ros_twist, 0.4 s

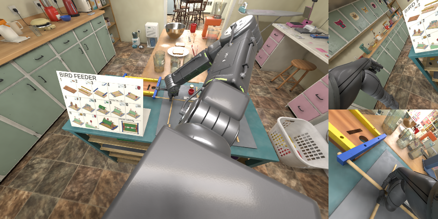R 303 -523 23, -8 15 -98, 32 -93 -17, 0, tips 15 30 90, 16 46 91, 5 38 54, -8 36 48, -18 34 44. L 532 171 192, 25 -7 -97, -93 25 -26, 81, tips 13 10 103, 18 -89 104, 3 -90 105, -11 -90 102, -24 -88 86. Base. Head -60 52. Camera 90 -66 559, 31 -53 -79, -87 -50 0

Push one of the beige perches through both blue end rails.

right_twist: {linear: {x: 0.045, y: 0.018, z: 0.000}, angular: {x: 0.00, y: 0.00, z: 0.00}}
right_gripper: {position: 0.000}
right_thumb: {thumb_x: 0.000, thumb_y: 0.000, thumb_z: 0.000}
right_index: {index_x: 0.000, index_y: 0.000, index_z: 0.000}
right_middle: {middle_x: 0.000, middle_y: 0.000, middle_z: 0.000}
right_ring: {ring_x: 0.000, ring_y: 0.000, ring_z: 0.000}
right_little: {little_x: 0.000, little_y: 0.000, little_z: 0.000}
left_twist: {linear: {x: 0.000, y: 0.000, z: 0.000}, angular: {x: 0.00, y: 0.00, z: 0.00}}
left_gripper: {position: 0.081}
left_thumb: {thumb_x: 0.000, thumb_y: 0.000, thumb_z: 0.000}
left_index: {index_x: 0.000, index_y: 0.000, index_z: 0.000}
left_middle: {middle_x: 0.000, middle_y: 0.000, middle_z: 0.000}
left_ring: {ring_x: 0.000, ring_y: 0.000, ring_z: 0.000}
left_little: {little_x: 0.000, little_y: 0.000, little_z: 0.000}
cmd_vel: {linear: {x: 0.000, y: 0.000}, angular: {z: 0.000}}
head: {pan: 0.00, tilt: 0.00}
